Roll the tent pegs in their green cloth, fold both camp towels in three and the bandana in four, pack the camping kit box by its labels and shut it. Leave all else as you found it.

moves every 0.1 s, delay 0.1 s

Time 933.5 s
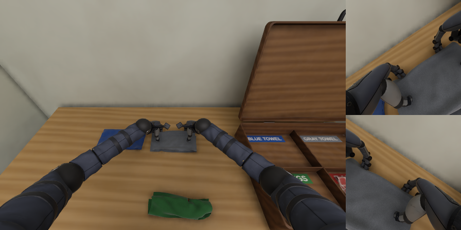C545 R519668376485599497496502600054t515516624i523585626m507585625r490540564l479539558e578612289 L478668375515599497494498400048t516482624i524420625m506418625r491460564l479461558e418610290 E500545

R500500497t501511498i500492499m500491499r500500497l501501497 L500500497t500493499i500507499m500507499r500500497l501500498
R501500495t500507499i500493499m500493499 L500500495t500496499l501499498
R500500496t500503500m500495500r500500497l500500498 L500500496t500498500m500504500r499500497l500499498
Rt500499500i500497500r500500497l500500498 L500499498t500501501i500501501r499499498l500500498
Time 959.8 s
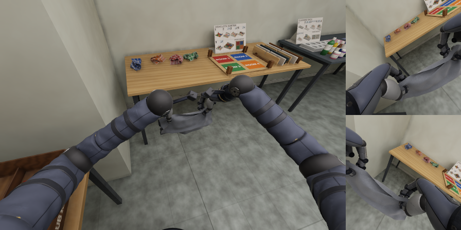C545 R532612366485599495464500593002t514540623i524556624m506557625r490543556l478542551e599594292 L493612353515599504526500403001t516460623i523444625m506444624r490457556l478458551e425601300 E500545

B513501550
B515501555
B516501560
L499500500 B517501565
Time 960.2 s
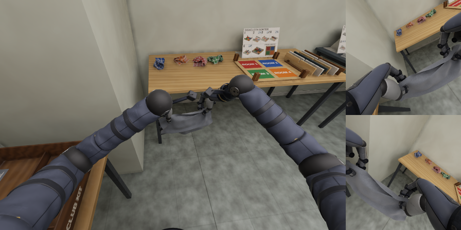C545 R532612366485599495464500593002t514540623i524556624m506557625r490543556l478542551e599594291 L493612353515599504526500403001t516460623i523444625m506444625r490457556l478458551e425601300 E500545

R499500500 B518501569
B519502573
B520502576
B521502577
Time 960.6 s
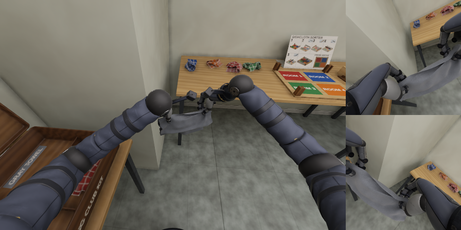C545 R532612366485599495464500593002t515540623i524556624m506557625r490543556l478542551e599594292 L493612353515599504526500403001t516460623i523444625m506444625r490457556l478458551e425601300 E500545

R499500500 B521502579
B521502581
B522502582
R499499499 B522502583
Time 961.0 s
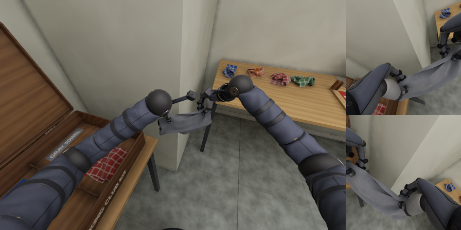C545 R532612366485599494464500593002t515540623i524556624m506557625r490543556l478542551e599594292 L493612353515599504526500403001t516460623i523444625m506444625r490457556l478458551e425601300 E500545

B522502583
B521502583
B521502581
B521502580
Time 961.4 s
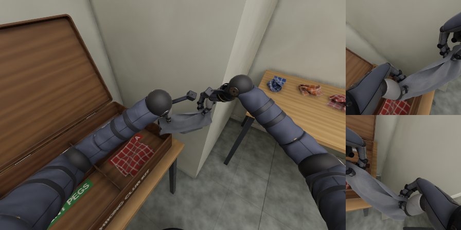C545 R532612366485599494464500593002t516540623i524556625m506557624r490543556l478542551e599594291 L493612353515599504526500403001t516460623i523444625m506444625r490457556l478458551e425601300 E500545

B521502578
B520502575
B519502572
B517502568
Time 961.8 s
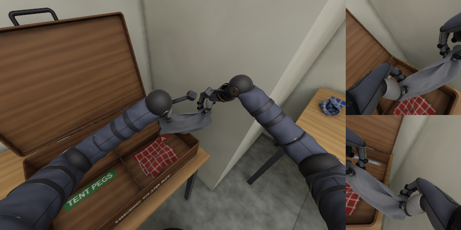C545 R532612366485599494464500593002t516540623i524556625m506557624r490543556l478542551e599594291 L493612353515599504526500403001t516460623i523444625m506444625r490457556l478458551e425601300 E500545

B516502564
B516502560
B515502555
R501500500 B513502550
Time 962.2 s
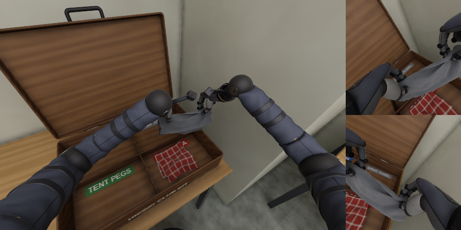C545 R532612366485599494464500593002t516540623i524556625m506557624r490543556l478542551e599594292 L493612353515599504526500403001t516460623i523444625m506444625r490457556l478458551e425601300 E500545

B511502544
B510501539
B508501533
R501500499 B506501528
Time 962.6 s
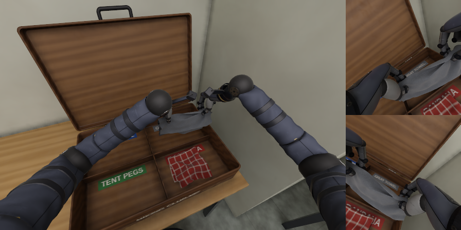C545 R532612366485599495464500593002t516540623i524556625m506557624r490543556l478542551e599594292 L493612353515599504526500403001t516460623i523444625m506444625r490457556l478458551e425601300 E500545

L501500500 B505501522
R501499499 B504501516
R501499499 L502499499 B502501508
hold
